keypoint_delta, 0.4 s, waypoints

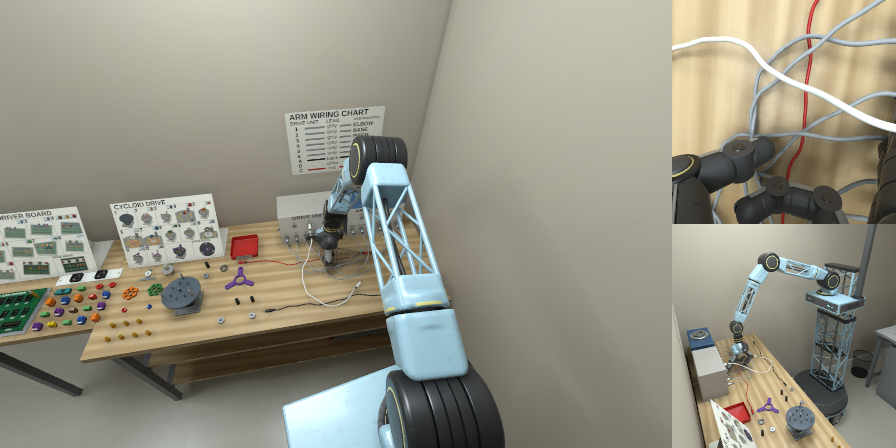R -59 1026 799, -20 98 -6, -22 2 98, 109, tips 0 -21 158, 30 117 164, 0 112 167, -30 -25 119. Base. Camera 1074, 0 71 70, 100 0 0

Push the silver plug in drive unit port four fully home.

R504492482498501508501498499t500500500i500507495m500499500r500500500 B500500500
